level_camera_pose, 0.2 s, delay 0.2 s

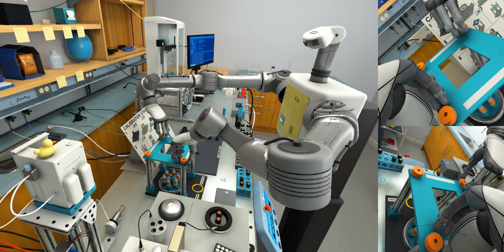R -121 491 859, 0 100 -1, 59 -1 -80, 32, tips 15 26 134, 26 74 135, 7 74 135, -11 43 71. L -8 495 663, 0 100 0, 91 0 -42, 32, tips 15 -26 134, 25 -74 135, 7 -75 136, -11 -43 71. Base. Camera 731, 1 46 89, 100 -3 0
R470623465500600499559499420032t500500500i500500500m500500500r500500500 L498624416500600500591500458032t500500500i500500500m500500500r500500500 B500500500

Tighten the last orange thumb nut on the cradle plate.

R470624465501600499555499416015t501514497i498491499m500493498 L498624416500600500591500458015t501489498i500510499m500512498
